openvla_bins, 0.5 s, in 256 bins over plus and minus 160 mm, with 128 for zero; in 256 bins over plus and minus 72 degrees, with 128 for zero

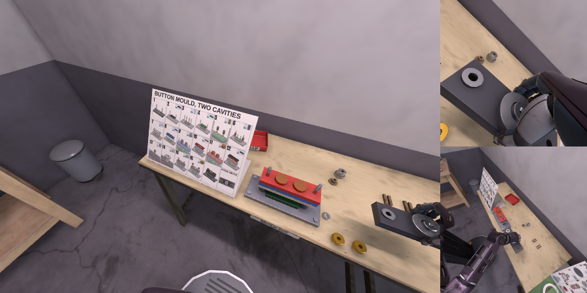R 471 191 378, 0 70 72, 41 -65 63, 48, tips 13 9 105, 18 69 106, 4 70 106, -10 70 102, -22 66 92. Base. Camera 557, 0 -69 -72

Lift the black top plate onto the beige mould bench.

169 178 138 128 128 128 103 128 128 128 128 128 128 128 128 128 128 128 128 128 128 128 128 128 128
